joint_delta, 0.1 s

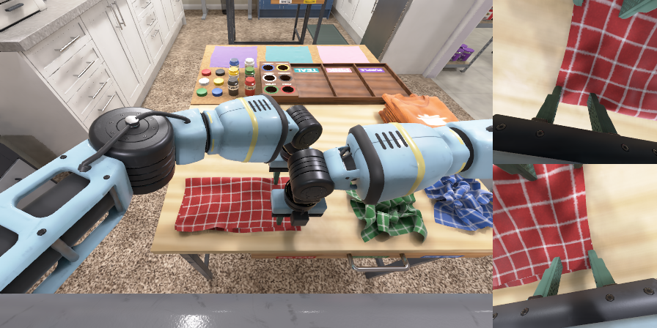R joints 117 31 -111 119 77 -72 90, 394 -111 774, 0 0 -100, 1 -100 0, 43. L joints 111 -12 -104 56 91 -76 -111, 517 -114 774, 0 0 -100, -1 100 0, 42. Torso joints 377. Base. Head 0 53. Camera 198 1 1271, 61 0 -80, 0 -100 0

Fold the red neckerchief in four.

R498499498499496502502496 L497500498500498503501497 B500500500
